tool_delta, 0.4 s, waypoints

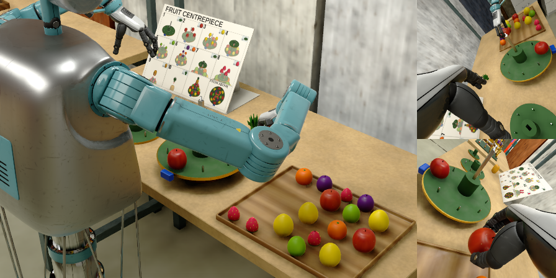R 151 907 1493, 0 100 0, -43 0 90, 47, tips 16 16 124, 21 78 125, 3 77 125. L -239 755 1813, 0 100 0, -98 0 19, 96, tips 15 12 123, 21 -106 124, 4 -106 125. Base. Camera 1897, -1 51 86, 100 2 0

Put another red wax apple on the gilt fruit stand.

R522650497500500494485t500527494i499483497m501490498 L500500500
